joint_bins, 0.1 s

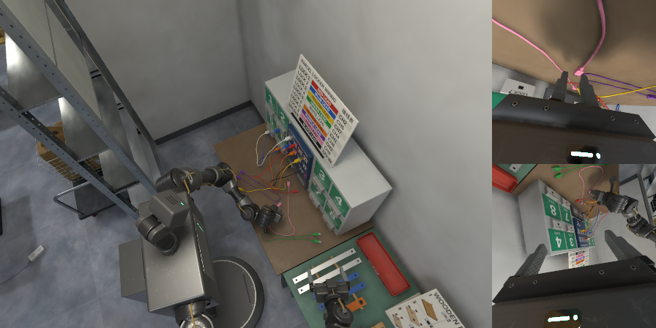R joints 79 56 -82 109 -40 16 70, 541 -172 399, 18 80 -57, -98 22 0, 110. L joints 29 28 -82 93 30 -90 88, 482 250 52, 45 42 -79, -68 73 0, 24. Torso joints 923. Base. Camera 308 -339 1643, 5 50 -86, 96 -26 -10

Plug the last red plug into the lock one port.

128 128 128 128 128 128 128 255 127 132 134 128 117 141 123 55 128 128 128 128
